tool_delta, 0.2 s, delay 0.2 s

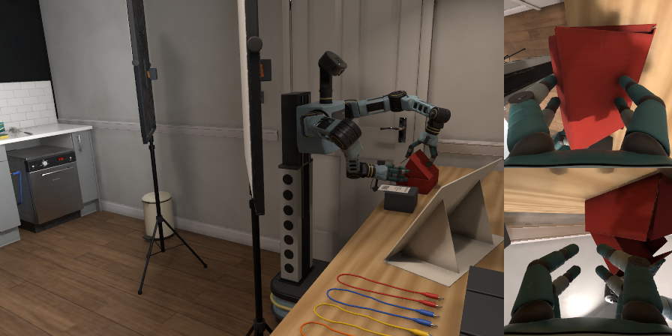R 648 474 1621, 99 12 -3, 3 -1 100, 24, tips 19 -20 131, 19 20 131, -19 19 131, -19 -19 131. L 771 442 1760, -26 94 19, 76 33 -55, 85, tips 19 51 132, 19 -51 132, -19 -51 132, -19 50 133. Base. Camera 1392, -1 25 97, 100 4 0

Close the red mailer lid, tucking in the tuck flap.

R500500500500500500501t500500500i500500500m500500500r500499500 L500501504497500500485t500500500i500506501m500505501r500497501 B500500500
